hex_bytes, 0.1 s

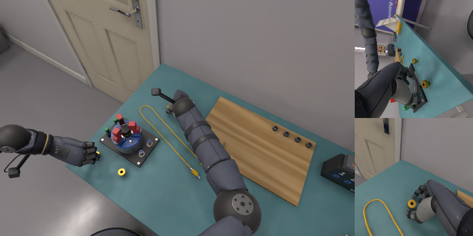R -11 679 464, -36 92 14, 37 0 93, 21, tips 15 22 125, 15 72 126, 7 43 74, -10 40 66, -21 39 59. L -275 646 249, 30 82 49, -85 0 53, 21, tips 15 -22 124, 15 -72 125, 6 -43 74, -10 -40 66, -21 -39 60. Camera 703, 2 86 52, 100 -2 0

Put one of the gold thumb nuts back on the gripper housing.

800800800800800800D9E7FE8538028027BC7FF800800800800800800800800800800800800800800800C88800800800800800800800800800800800800800800800
